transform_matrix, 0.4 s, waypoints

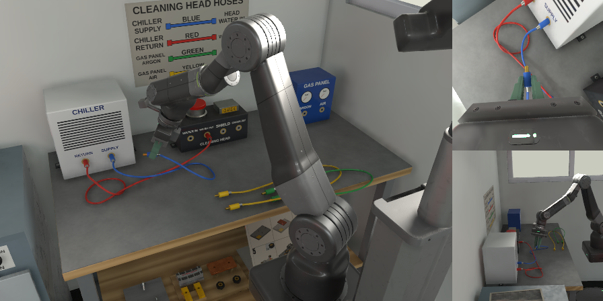R 588 245 120, 20 38 -90, 88 -48 0, 15. Base. Camera -444 474 802, 76 -35 -54, -42 -91 0
matrix: 0.431 0.879 0.203 0.588 0.793 -0.476 0.379 0.245 0.430 -0.002 -0.903 0.120; gripper: 0.015
base: 0.000 0.000 0.000

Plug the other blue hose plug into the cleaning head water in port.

matrix: 0.647 0.691 0.322 0.619 0.619 -0.723 0.306 0.187 0.444 0.001 -0.896 0.118; gripper: 0.000
base: 0.000 -0.001 0.000
